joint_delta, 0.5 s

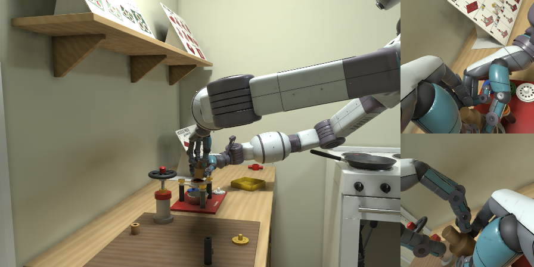R joints 57 45 -54 79 137 -34 -7, 778 -145 132, -13 94 -31, 99 14 0, 15, tips 21 33 153, 23 81 155, 9 56 79. L joints 96 19 -90 87 57 -55 39, 774 -144 178, 0 0 -100, -80 60 0, 31, tips 22 -32 153, 30 -83 154, 6 -83 154. Torso joints 519. Base. Camera 281 1089 457, 37 -92 -12, -93 -37 -1

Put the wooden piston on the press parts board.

R500500500500500500500486t501513497i501488497m500500501 L500500500500500500500485t500492500i500508500m500510500 B500500500
